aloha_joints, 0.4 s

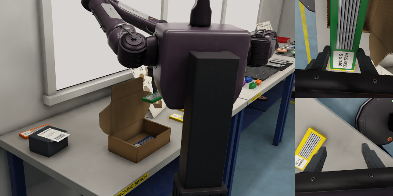R joints 88 39 -108 115 -73 -10 80, 382 -135 95, 0 0 -100, -100 8 0, 70. L joints 124 27 -114 135 -61 12 152, 322 61 231, 5 -7 -100, 70 71 -1, 53. Torso joints 839. Base. Camera -1046 361 737, 92 -16 -36, -16 -99 4
[2.171, 0.473, -1.991, 2.361, -1.057, 0.213, 2.646, 0.48, 1.538, 0.682, -1.892, 2.015, -1.271, -0.168, 1.393, 0.64, 0.839, 0.000, 0.000, 0.000]

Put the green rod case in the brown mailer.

[1.933, 0.497, -2.150, 2.413, -1.023, -0.141, 2.577, 0.37, 1.538, 0.681, -1.892, 2.015, -1.272, -0.168, 1.394, 0.64, 0.839, 0.000, 0.000, 0.000]
